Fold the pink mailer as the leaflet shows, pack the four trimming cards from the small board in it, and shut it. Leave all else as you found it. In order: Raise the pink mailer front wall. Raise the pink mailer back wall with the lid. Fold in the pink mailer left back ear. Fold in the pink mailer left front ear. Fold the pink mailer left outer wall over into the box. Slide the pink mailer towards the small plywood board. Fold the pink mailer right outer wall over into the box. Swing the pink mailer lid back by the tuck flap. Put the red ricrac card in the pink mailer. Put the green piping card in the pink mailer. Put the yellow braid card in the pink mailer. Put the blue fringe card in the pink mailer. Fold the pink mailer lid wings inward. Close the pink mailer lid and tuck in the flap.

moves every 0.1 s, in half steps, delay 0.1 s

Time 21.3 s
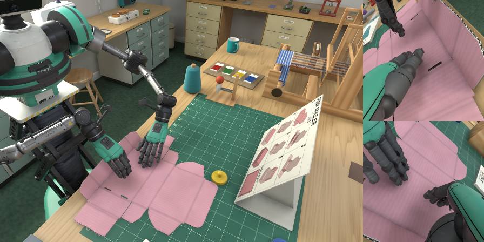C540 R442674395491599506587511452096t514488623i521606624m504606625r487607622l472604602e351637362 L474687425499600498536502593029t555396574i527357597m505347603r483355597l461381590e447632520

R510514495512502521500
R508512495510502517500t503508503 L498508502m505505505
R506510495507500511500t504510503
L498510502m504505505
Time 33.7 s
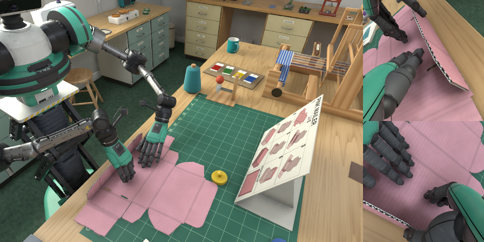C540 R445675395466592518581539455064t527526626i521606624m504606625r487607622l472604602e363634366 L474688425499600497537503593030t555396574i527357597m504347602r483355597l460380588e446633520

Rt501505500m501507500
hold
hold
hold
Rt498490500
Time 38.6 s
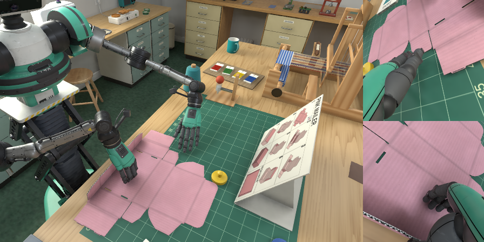C540 R448676393466592519581539456065t517513624i520597624m504590625r488593622l472596606e364634367 L510683444500600503522497598030t555396574i527357597m504347602r483355597l460379588e452625514

R501534494t498503500i501484501m500488500r500488500l501489503
R500534496t498501500i500484501m500495500r500489500l500485502
R498534496t498500500i500487501m500495500r500495500l500488500
Rt499510500i500499501m500499500r500498500l500495499 Ll500501500
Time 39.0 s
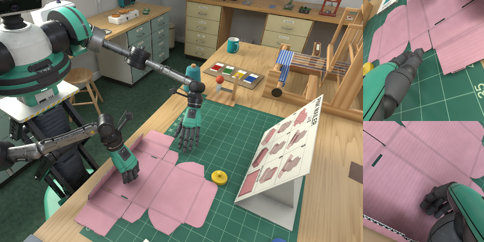C540 R450677392466592520581539456056t516507624i521578625m504578625r488578622l473581610e365634368 L510683444500600503522497598030t555396574i527357597m504347602r483355597l460379588e452625514

Rt501530496i500496500m500495499
Rt503548489i500488498m500492498l500501500 Ll500498497
R492524499t503548485i499485497m500491497
Rt503538485i499484496m500489498r500499500l500499500
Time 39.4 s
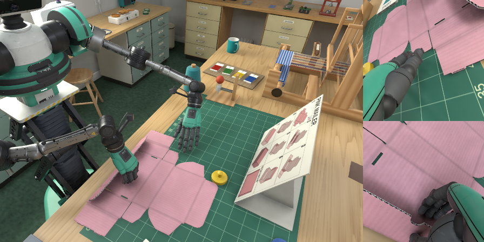C540 R449679392465591520580541456025t517529622i521567624m504571623r488576621l473579609e366634368 L510683444500600503522497598030t555396574i527357597m504347602r483355597l461381590e452625514

Rt501520493i500491498m500489499r500494501l500493500
Rt499503501i500499501m500493501r500489501l500488500
Rt498492505i501504502m500499502r500489500l500489500
Rt498488506i500506502m500503502
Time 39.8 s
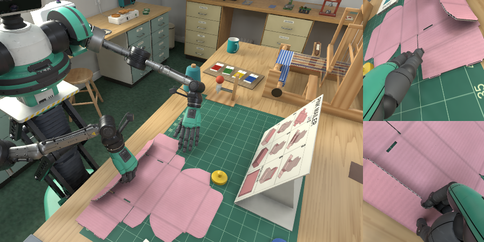C540 R449679392464591520580541456000t518545617i520559622m504560623r488568622l472570609e366634368 L510683444500600503522497598030t555396574i527357597m504347602r483355597l461380589e452625514

R494516499498502500500t499494503i500503501m500502501
R492508499496502496500t500505499i500499500m500499500
R488506501493500491500t501513496i500496499m500496499r500499500l500499500
R484506503491500487500t501514496i500495499m500495499r500495500l500495500
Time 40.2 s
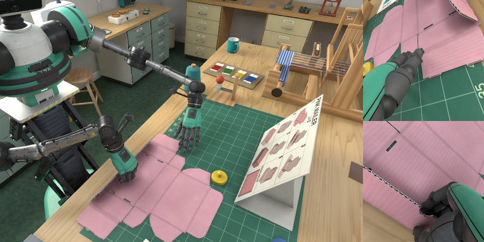C540 R449679392466592519580539455010t516536622i521562623m504561624r488564622l472566609e365635368 L510683444500600503522497598030t555396574i527357597m504347602r483355597l461380589e452625514

R483502508490500483500i500495499m500495499r500494500l500494500
R481498510490500481500m500496500
R477498512490500481500t501507498i500496499m500494499r500497500l500497500
R477498514488500479500t501508497i500495499r500498500l500498500
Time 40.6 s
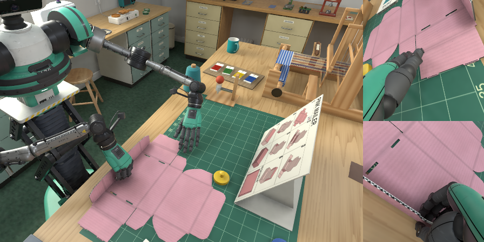C540 R446679393477597512585526453001t516542621i521558623m504558624r488559622l472560609e358637366 L510683444500600503522497598030t555396574i527357597m504347602r483355597l461380589e452625514

R475500516488500481500t501509497r500498500l500498500
R476500518490502481500t501510496i500495499m500494498r500497500l500498500
R476500520490502483500l500498500
R476500522491502485500t501510496i500494498m501494498l500498500e478504496
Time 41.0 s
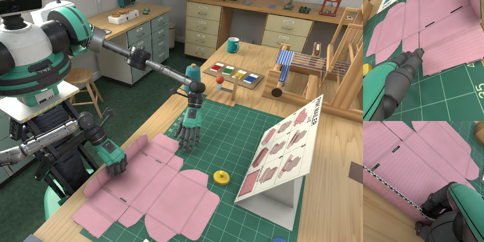C540 R442679396491600504587510451000t516542621i521558624m504557624r488556622l472558609e351639364 L510683444500600503522497598030t555396574i527357597m504347602r483355597l461380588e452625514

R478502524491502487500t501511496m501494498r500497499
R478502522493504487500i499493498
R478502524495504488500t500511496m500494498r500497499
R478500524495504492500m500493498l500499500
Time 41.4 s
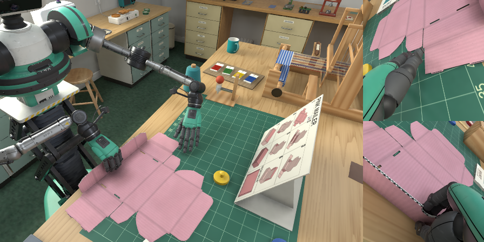C540 R438680401502600498586498449000t517543621i521557624m504556625r487555622l472556609e347640364 L510683444500600503522497598030t555396574i527357597m504347602r483355597l461379588e452625514

R478500522495502494500t500512495i500492497
R478498522497502494500l500498500
R476498520498504496500
R478496520498504496500
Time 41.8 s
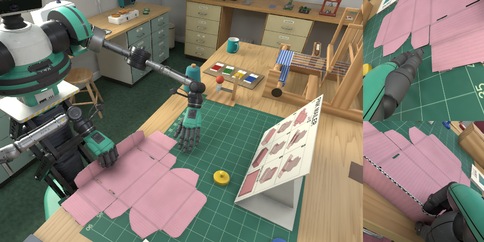C540 R433679405506600496585493448000t516542621i521557624m504555625r487554621l472555609e344643365 L510683444500600503522497598030t555396574i527357597m504347602r483355597l461379588e452625514

R480498518
R483498514500502500500t500514495m500493497r500499500
R489498509500502500500
hold
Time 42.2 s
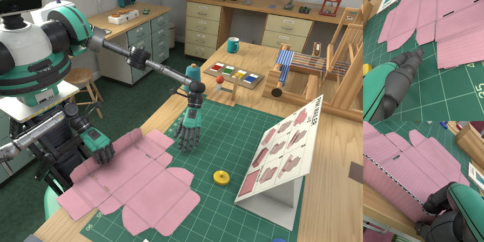C540 R430679408507600495584491446000t516543622i521557624m504555625r487553622l472554609e343644366 L510683444500600503522497598030t555396574i527357597m504347602r483355597l461379588e452625514

Rt500514494i500491497m501492496l501499500
hold
hold
R500494500498498500500
R500488500498496498500
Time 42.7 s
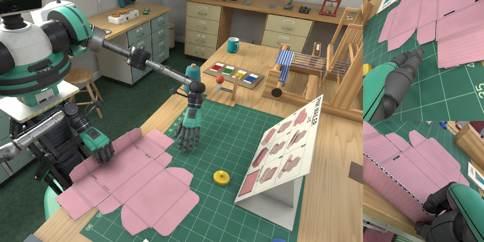C540 R429679409508600494584491446000t516543622i521557624m504555625r487553622l473553609e343644366 L510683444500600503522497598030t555396574i527357597m504347602r483355597l461379588e452625514

R500478500495494494500
R498472500495492492500m501492496r501497499 Ll500501500
R498468502495490492500e501484484
R498468500495490494500
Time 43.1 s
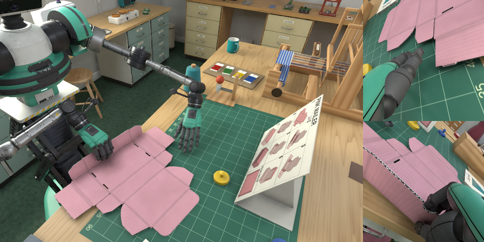C540 R429674409512599492586486451000t516543622i521557624m504554625r488552621l473553609e342643365 L510683444500600503522497598030t555396574i527357597m504347602r483355597l461380589e452625514

R498468500495490494500 Ll499496495
R498470500495490494500
R498474500495492494500
R498480500495494494500
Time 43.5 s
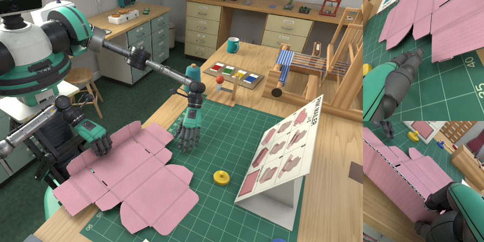C540 R429668409516598490588481457000t517543622i521557625m504554625r488551621l473553609e342640362 L510683444500600503522497598030t555396574i527357597m504347602r483355597l461380589e452625514

hold
R500496500
hold
hold
Lt505506498
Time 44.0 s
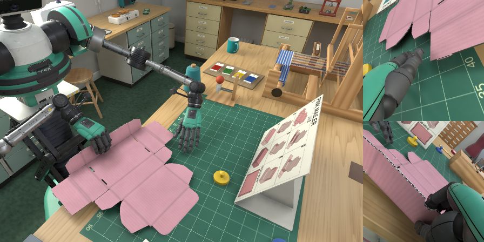C540 R429666409518598488589478459000t517543622i521557625m504553625r488551621l473553609e342640361 L510683444500600503522497598030t555396574i527357597m504347602r483355597l461380588e452625514

Lt504506498
Lt504506498
Lt503508496
R500500500500498500500 Lt499508496
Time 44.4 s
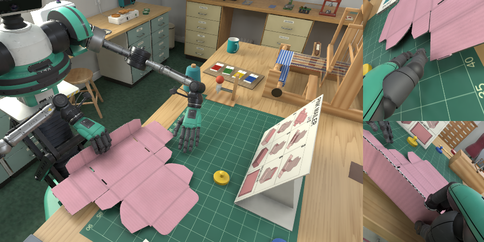C540 R429666409518598488589478459000t517543622i521557625m504553625r488551621l473553609e342640361 L510683444500600503522497598037t559403572i527357597m504347602r483355597l461379588e452625514

Lt496506496
Lt496503498
hold
hold
hold
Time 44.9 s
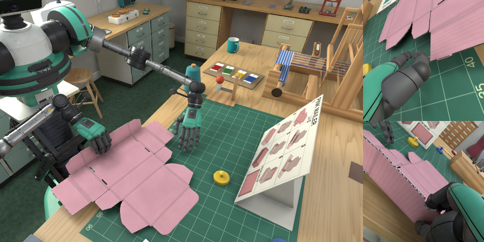C540 R429666409519598488589478460000t517543622i521557625m504553625r488551621l473553609e342640361 L510683444500600503522497598042t555409568i527357597m504347602r483355597l461379588e452625514

hold
L498498500t501500500
hold
L498498502t499500500
Rt499514494i499489496 Lt499500500
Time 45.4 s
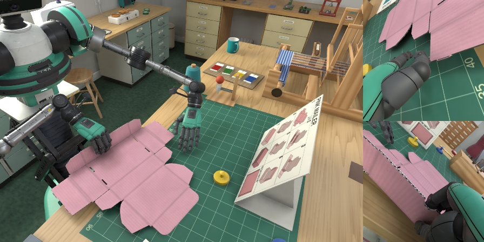C540 R429666409519598488589478460000t517543622i521557625m504553625r488551621l473553609e342640361 L510683444500600503522497598043t556409568i527357597m504347602r483355597l461379588e452625514

hold
hold
Lt499502504
Lt500502505
Lt500502504
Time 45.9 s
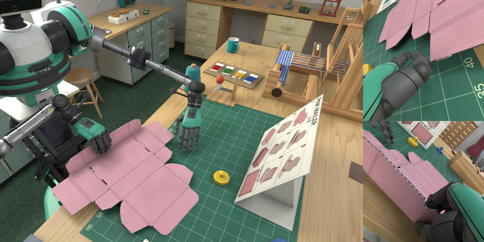C540 R429666409519598488589478460000t517543622i521557625m504553625r488551621l473553609e342640361 L510683444500600503522497598043t554409569i527357597m504347602r483355597l461379588e452625515

Lt499501502
Lt498501501
Lt499501501
Lt499501501
hold
Lt500500501
hold
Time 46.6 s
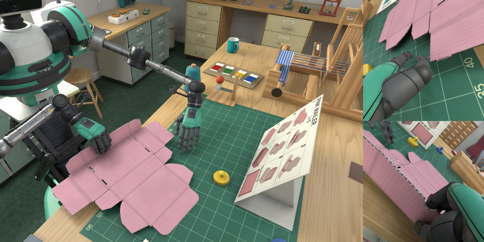C540 R429666409519598488589478460000t517543622i521557625m504553625r488551621l473553609e342640361 L510683444500600503522497598046t552412574i527357597m504347602r483355597l461379588e452625515

hold
R496494496500502502500
R493488493502502504500
R491480487505502506500t498514494 Lt500500499
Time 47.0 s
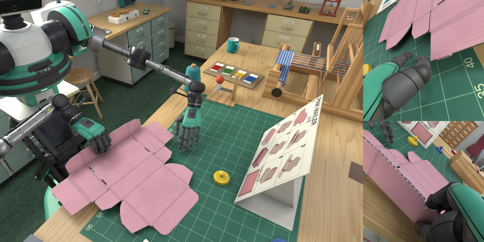C540 R429666408518598488589479459000t517543622i521557625m504553625r488551621l473553609e342639361 L510683444500600503522497598045t553412575i527357597m504347602r483355597l461379587e452625515

R486478483505502508500
R486476481505502508500 Lt501500500
R486474481505502508500
R486474479505504510500 Lt499500500
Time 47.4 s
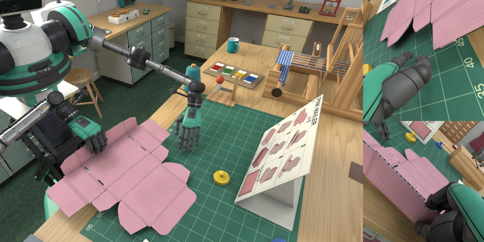C540 R426661405513599492589484457000t516543622i521557625m504554625r488551621l473553609e340638359 L510683444500600503522497598046t553412574i527357597m504347602r483355597l460379587e452625515

R486474479505504510500 Lt499500500
R486476481505504510500
R486476481505504508500
R486476481505504508500
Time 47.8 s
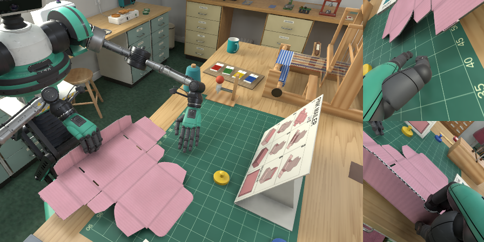C540 R423657401507600495589492455000t516543622i521556624m504554625r488552621l473553609e339635357 L510683444500600503522497598045t552412574i527357597m504347602r483355597l460378587e452625515

R488476481505504508500 Lt501500500
R491478485505502508500
R491484489505502506500e497486490 Lt500500499
R495492494 Lt499500500
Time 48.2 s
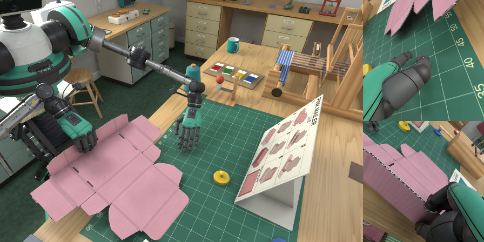C540 R421652398502600499588498453000t516543622i521556624m504554625r488552622l473553609e339633355 L510683444500600503522497598045t553412574i527357597m504347602r483355597l460378587e452625515

hold
hold
R500498500 L495504492496502500500
L493510485492504501500t501500500
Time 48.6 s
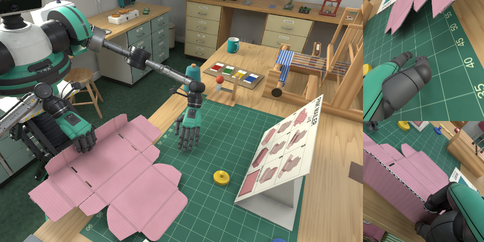C540 R420652398501600499588498453000t516543622i521556624m504554625r488552622l473553609e338631354 L510683444500600503522497598045t552412574i527357597m504347602r483355597l460378587e452625515

L486516475488506503500
L483520469486506503500
L481522464486506503500
L482520461486506503500t499500500
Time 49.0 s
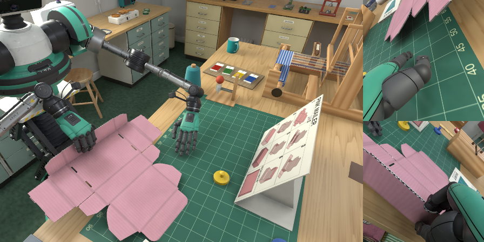C540 R420652397501600499588498453000t516543622i521556624m504554625r488552622l473553609e338631354 L507686439498600495526506596045t553412574i527357597m504347602r483355597l460378587e451627512

L482516459488506503500
L482512459490506501500
Rt499515493m500492496r500499500 L484508457492506501500t501500500e500500474
L484508455
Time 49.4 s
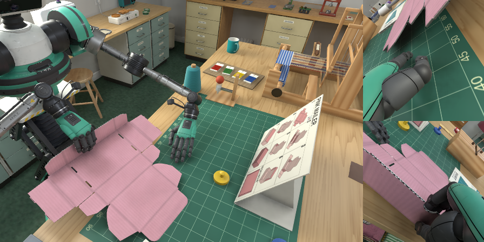C540 R421652397501600499588498453000t516543622i521556624m504554625r488552622l473553609e338631354 L503689430496599487530514595045t552412574i527357597m504347602r483355597l460378587e450629507

L486506455496504500500t500501500
L484506455496504500500t499500500
L486504455498504500500
L486504455498504500500
